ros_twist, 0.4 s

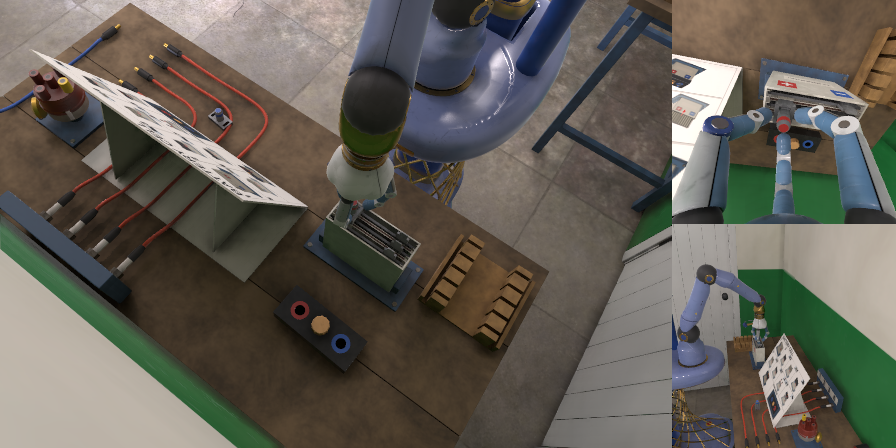R 449 60 980, -1 0 -100, 33 94 0, 30, tips 0 -24 147, 20 11 146, -20 11 146. Base. Camera 758 193 1629, -37 -19 -91, -58 81 7

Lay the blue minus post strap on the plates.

twist: {linear: {x: 0.000, y: 0.000, z: 0.017}, angular: {x: 0.00, y: 0.00, z: 0.00}}
gripper: {position: 0.032}
thumb: {thumb_x: 0.000, thumb_y: 0.000, thumb_z: 0.000}
index: {index_x: 0.000, index_y: 0.000, index_z: 0.000}
middle: {middle_x: 0.000, middle_y: 0.000, middle_z: 0.000}
cmd_vel: {linear: {x: 0.000, y: 0.000}, angular: {z: 0.000}}
